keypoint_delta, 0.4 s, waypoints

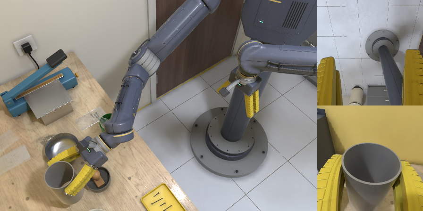R -304 932 353, -76 26 -60, -62 0 78, 85. L 282 926 643, 0 100 0, -67 0 74, 110. Camera 1140, 0 83 56, 100 0 0

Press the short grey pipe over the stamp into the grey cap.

R539464536493500508505501493 L500500500497500504503500497
